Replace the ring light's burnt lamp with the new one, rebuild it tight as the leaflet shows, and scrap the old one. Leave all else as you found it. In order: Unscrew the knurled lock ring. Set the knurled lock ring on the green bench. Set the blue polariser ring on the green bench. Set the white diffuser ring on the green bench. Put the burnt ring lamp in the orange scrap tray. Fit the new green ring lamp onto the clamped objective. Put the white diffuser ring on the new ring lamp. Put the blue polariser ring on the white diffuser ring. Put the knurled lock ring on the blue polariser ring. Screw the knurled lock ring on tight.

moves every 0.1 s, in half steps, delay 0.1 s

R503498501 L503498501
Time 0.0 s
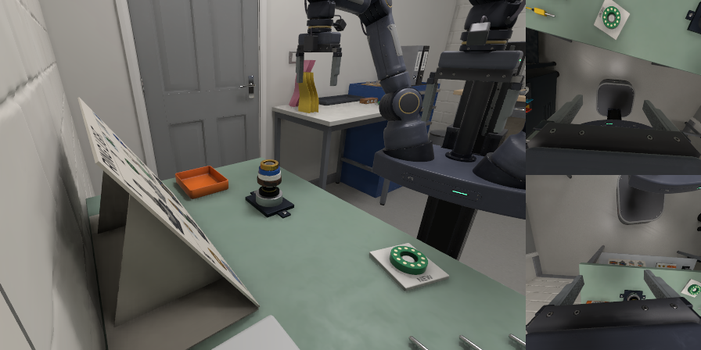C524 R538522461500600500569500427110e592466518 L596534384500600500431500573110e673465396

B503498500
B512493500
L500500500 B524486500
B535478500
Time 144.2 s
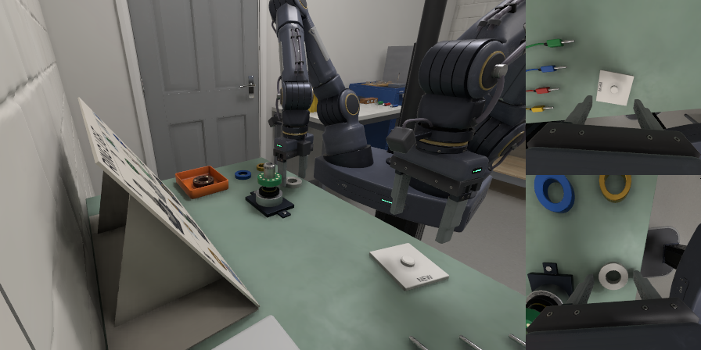C524 R521585428500600500573500568072e519471484 L564565345500600500461500592075e625468375

R501508502
hold
R501504502
hold
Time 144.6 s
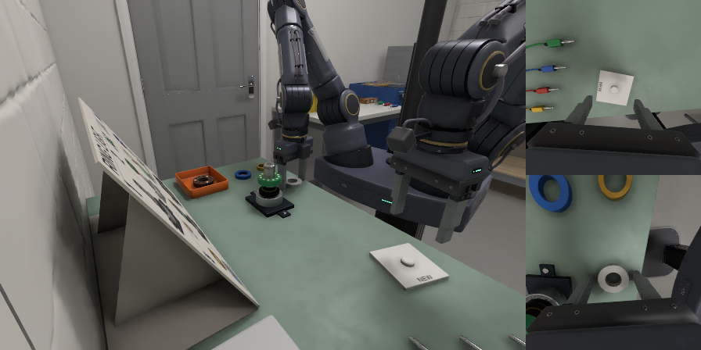C524 R521587428500600500573500568072e518472483 L564565345500600500461500592075e625468375

hold
hold
R503498501500500500494
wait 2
R500500500
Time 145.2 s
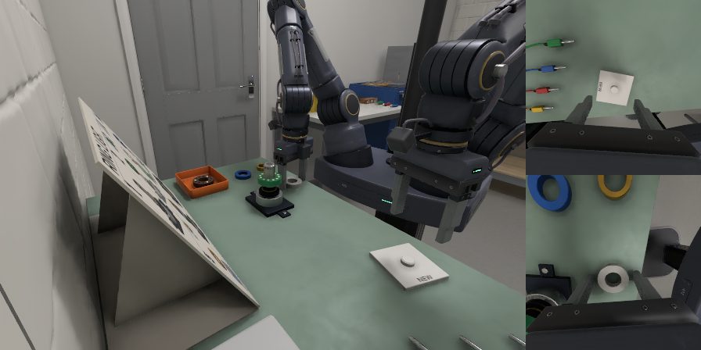C524 R521587428500600500573500568067e518472483 L564565345500600500461500592075e625468375

R500500500500500500494
hold
R501500502500500500494
hold
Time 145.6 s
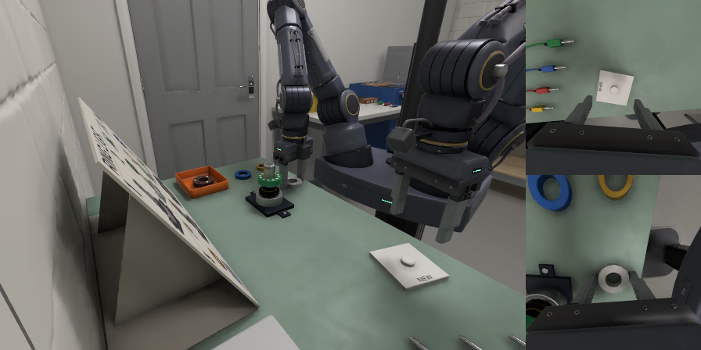C524 R521587428500600500573500568054e517472482 L564565345500600500461500592075e625468375

R501498502500500500494
hold
R501498502500500500494
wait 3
R501490502
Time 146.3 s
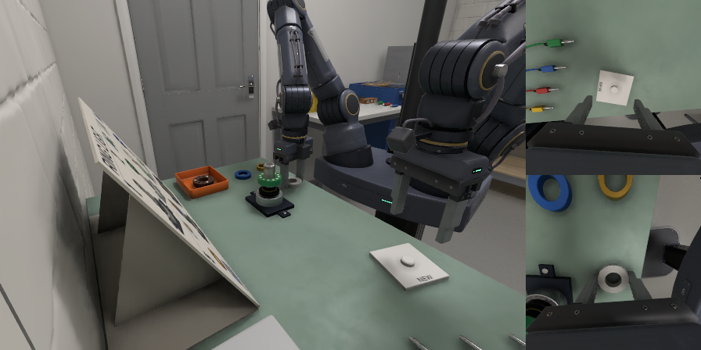C524 R521587428500600500573500568053e517472482 L564565345500600500461500592075e625468375

R501480502501500502500
R501466502
R501456502
R497450495500498500500
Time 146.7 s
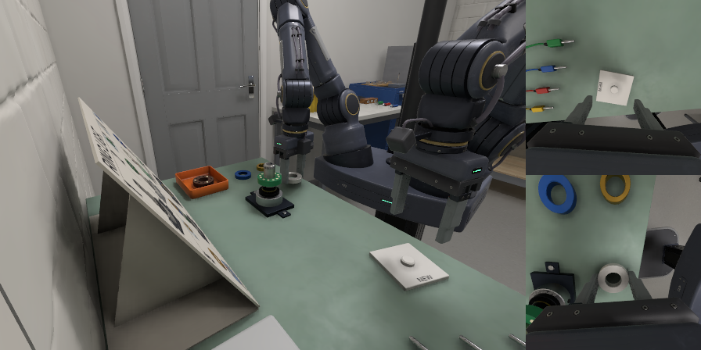C524 R521581428499600500573500568053e521470486 L564565345500600500461500592075e625468375

R493448485
R486444475
R484442468
R482440464
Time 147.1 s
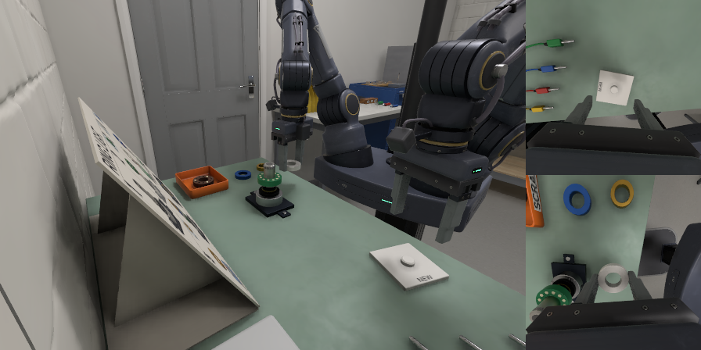C524 R518570423500600501572500569053e524469489 L564565345500600500461500592075e625468375

R480438463
R482440464
R480448465
R477466460
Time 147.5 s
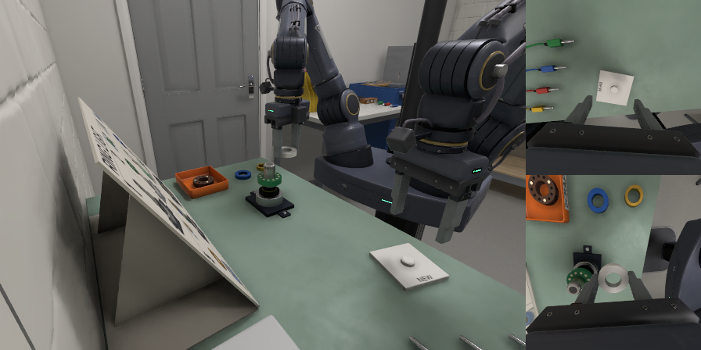C524 R515559416500600501572500569053e524469488 L564565345500600500461500592075e625468375

R472484454
R469496449e463522457
R470500450
R473502455
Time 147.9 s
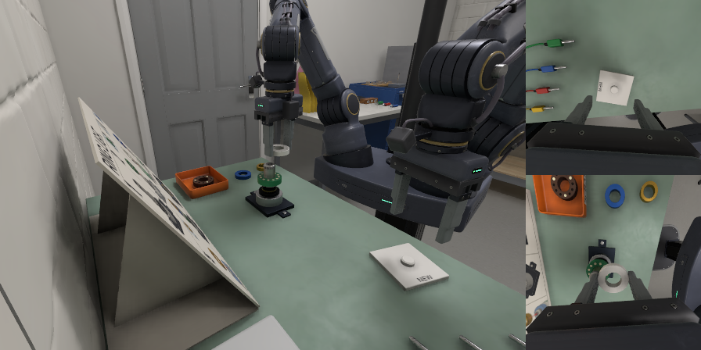C524 R509556407500600501572500569053e519471481 L564565345500600500461500592075e625468375

R478504462
R488506477
R495506492
hold
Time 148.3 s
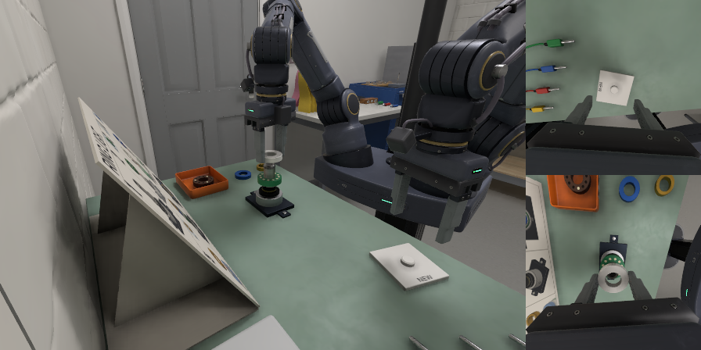C524 R505557400500600501572500569053e514475474 L564565345500600500461500592075e625468375

R501500502
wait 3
R500500500
R498504501
R498506501
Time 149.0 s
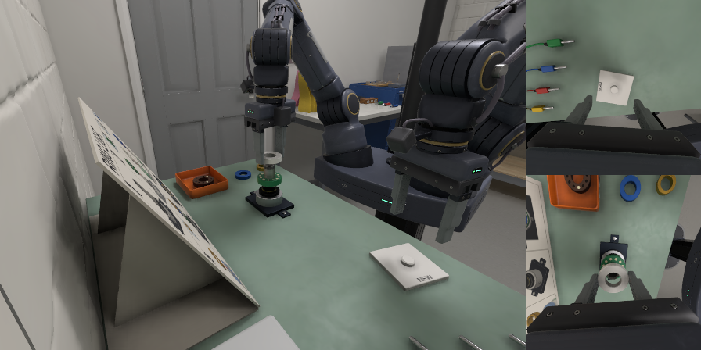C524 R505558400500600501572500569053e514475474 L564565345500600500461500592075e625468375

R499506503
R501506502
R501506502
R501504502
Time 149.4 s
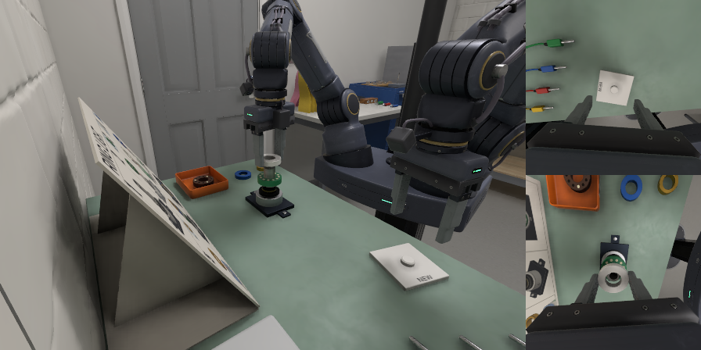C524 R505559400500600500572500569053e514476473 L564565345500600500461500592075e625468375

R499504503
R499504503
R501504502
R501504502
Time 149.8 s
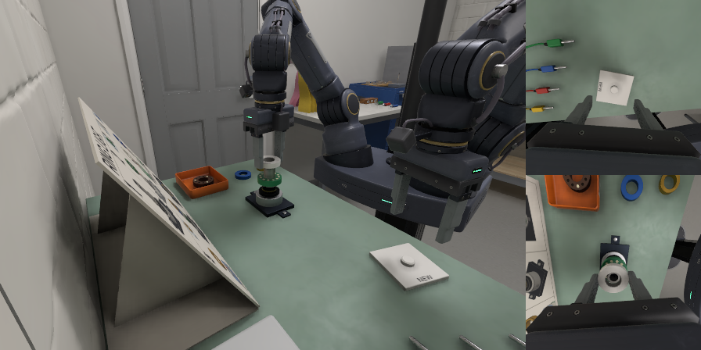C524 R504561400500600501572500569053e513476473 L564565345500600500461500592075e625468375

R501504502
R501506502
R501510502
R501510502
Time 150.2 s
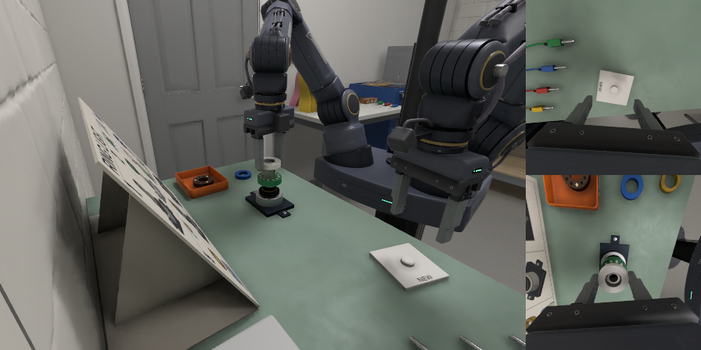C524 R504562400500600501572500569053e513476473 L564565345500600500461500592075e625468375

R501508502
R501510502
R501510502
R501510502
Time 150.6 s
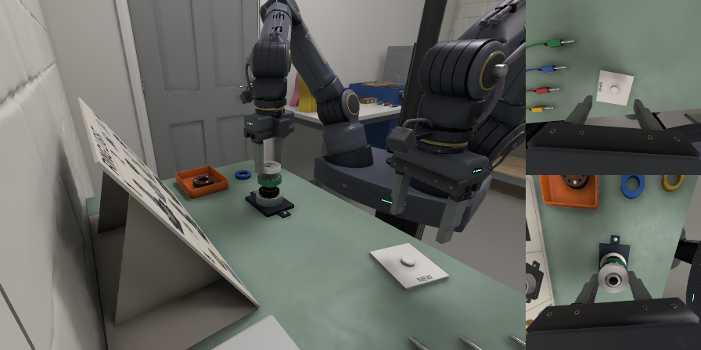C524 R504564400500600501572500569053e512477472 L564565345500600500461500592075e625468375

R502508503
R502510503
R499510503
R499510503
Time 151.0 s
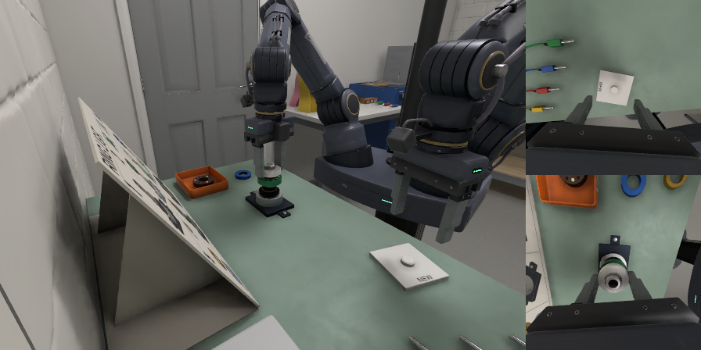C524 R505566400500600500572500569053e512477472 L564565345500600500461500592075e625468375

hold
R499502503
hold
R501502502
hold
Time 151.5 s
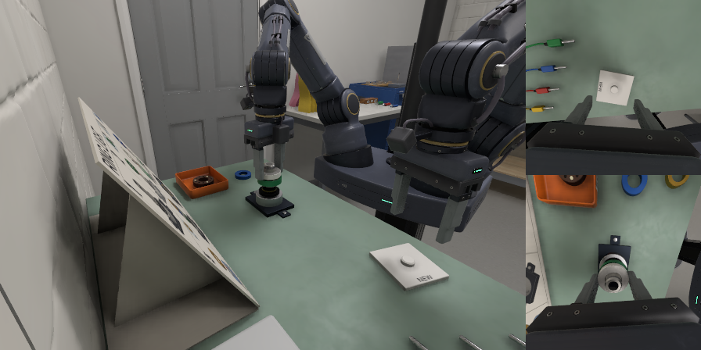C524 R504567400500600500572500569053e512477471 L564565345500600500461500592075e625468375

R499502503
R499502503
hold
R499502503
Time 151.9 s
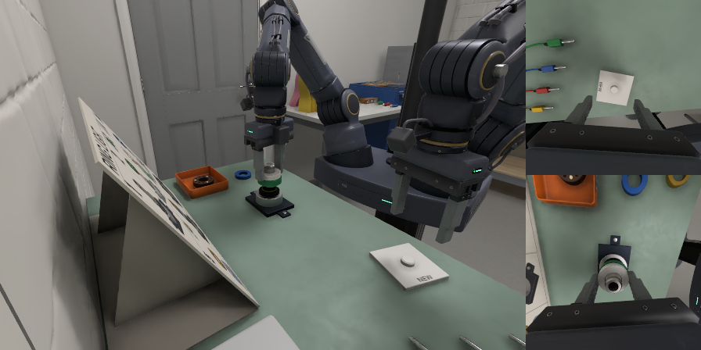C524 R504568400500600500572500569053e512478471 L564565345500600500461500592075e625468375

R501504502
hold
R499506503
R501498502
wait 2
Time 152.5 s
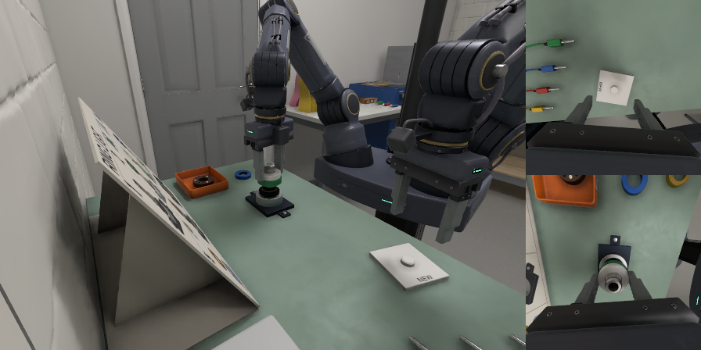C524 R504568400500600500572500569053e511478471 L564565345500600500461500592075e625468375

hold
hold
hold
R499500503500500500515
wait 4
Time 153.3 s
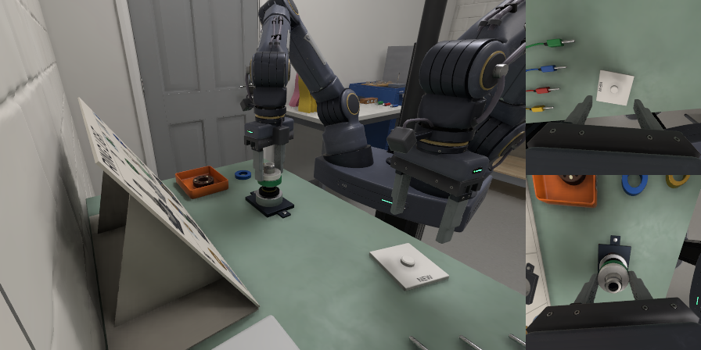C524 R504568400500600501572500569067e511478471 L564565345500600500461500592075e625468375

R503498501
hold
hold
hold
R501490502
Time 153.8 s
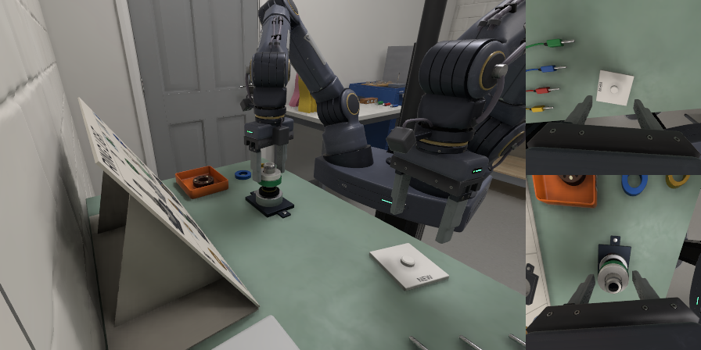C524 R504568400500600501572500569068e512478471 L564565345500600500461500592075e625468375

R501480502497500499500
R501466502
R501460502
R501456504
